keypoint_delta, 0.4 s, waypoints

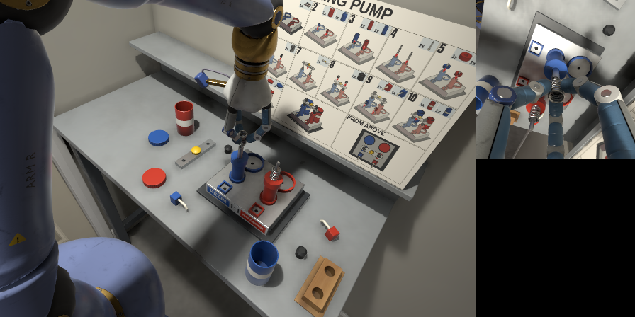R 42 397 444, 0 100 0, 68 0 73, 15, tips 0 -14 146, 14 7 146, -14 8 146. Base. Camera 589, 6 73 68, 100 -8 0

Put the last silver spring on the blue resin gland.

R500510500510500510490499489t500508496i491494495m510494495 B500500500
